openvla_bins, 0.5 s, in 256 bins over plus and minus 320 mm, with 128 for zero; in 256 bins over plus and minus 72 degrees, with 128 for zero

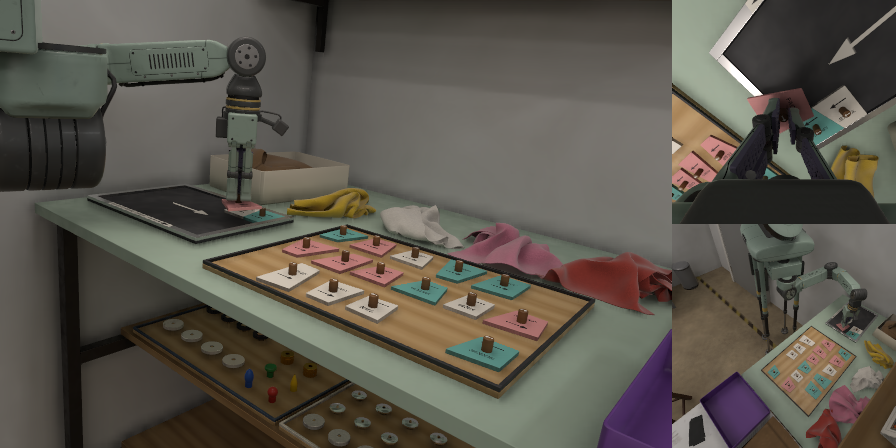R -185 -63 1076, -9 96 26, -17 -27 95, 10. Base. Camera 319, 9 -96 -26

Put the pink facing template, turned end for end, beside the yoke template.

116 118 161 120 212 151 17 128 128 128
